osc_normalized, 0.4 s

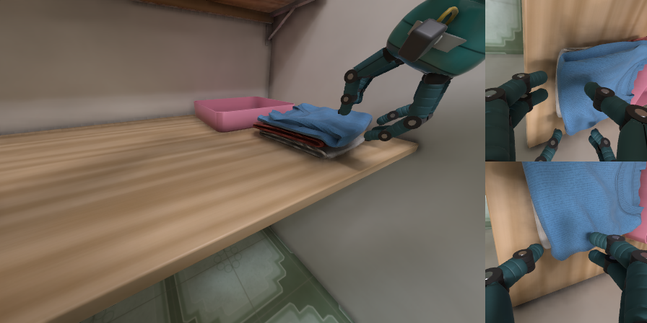R 573 -264 888, 35 36 -86, 68 53 50, 53, tips 0 -35 145, 12 34 147, -12 34 146. L 470 -184 888, 45 18 -88, 69 56 46, 42, tips 0 30 146, 12 -29 147, -12 -29 147. Base. Head 2 28. Camera 189 3 954, 88 3 -47, 3 -100 0

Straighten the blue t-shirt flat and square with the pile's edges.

[0.002, 0.026, 0.186, -0.060, 0.010, 0.070, 0.16, 0.000, 0.000, 0.000, 0.000, 0.000, 0.000, 0.000, 0.000, 0.000, -0.040, 0.070, 0.180, -0.065, 0.047, -0.015, 0.32, 0.000, 0.000, 0.000, 0.000, 0.000, 0.000, 0.000, 0.000, 0.000, 0.000, 0.000, 0.000, 0.000, 0.000]
